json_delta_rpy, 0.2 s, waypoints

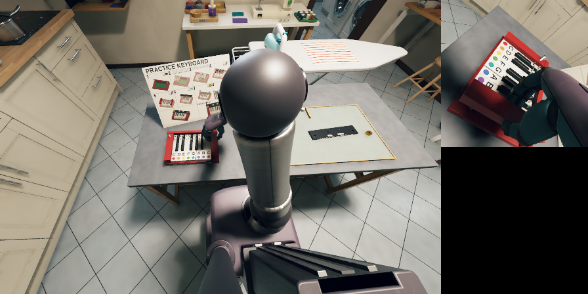R 383 149 101, -3 0 -100, 0 100 0, 24, tips 14 28 124, 23 67 125, 6 67 125, -10 42 56, -22 42 51. Base. Head -4 60. Camera 8 149 666, 50 -4 -87, -8 -100 0

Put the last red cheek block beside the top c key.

{"arm": {"position": {"x": -0.2, "y": 0.0, "z": -4.7}, "grip": 0.10, "thumb": {"thumb_x": 1.5, "thumb_y": 16.2, "thumb_z": -4.8}, "index": {"index_x": -0.8, "index_y": -7.5, "index_z": -1.9}, "middle": {"middle_x": -0.3, "middle_y": -8.7, "middle_z": -2.9}, "ring": {"ring_x": -0.1, "ring_y": 0.2, "ring_z": -0.1}, "little": {"little_x": 0.7, "little_y": -0.8, "little_z": 0.6}}}
